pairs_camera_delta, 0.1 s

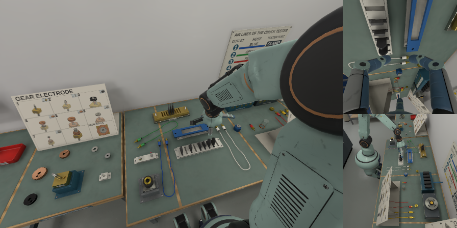R 206 62 665, 24 47 85, 24 -88 42, 102, tips 0 -31 147, 28 16 146, -98 57 127. Base. Camera 650, 0 -69 -72

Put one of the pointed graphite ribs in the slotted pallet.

position x=+26 y=+32 z=-2 rotation rx=-9.0 ry=+0.5 rz=+0.2 grip=+1 thumb thumb_x=+0 thumb_y=+0 thumb_z=+0 index index_x=+0 index_y=+0 index_z=+0 | base forward=+0 left=+0 turn_left=+0.0
